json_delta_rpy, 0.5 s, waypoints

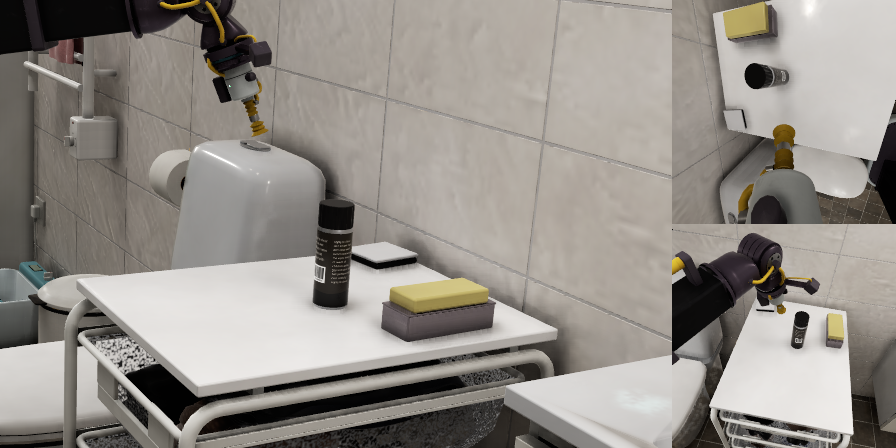R 439 633 984, 21 34 -92, 25 -93 -29, 40. Camera 1779 -76 1245, -82 52 -24, 52 85 7

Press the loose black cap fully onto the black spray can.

{"done": true}
